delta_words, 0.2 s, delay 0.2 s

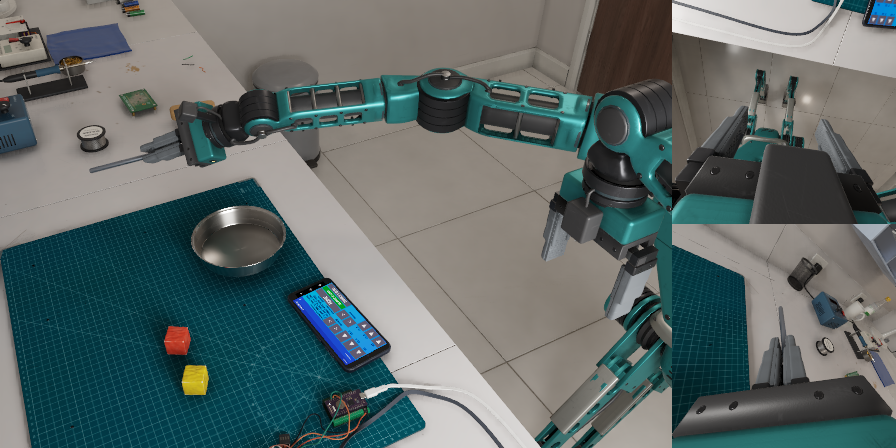R -316 621 932, -91 40 6, -26 -69 67, 8. L 281 529 537, 0 100 0, -45 0 89, 94. Camera 726, 0 64 77, 100 1 0

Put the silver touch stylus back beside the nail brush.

R right 6 up 5 away 54 tipnear 9 cw 14 tipleft 3 close 8 L right 0
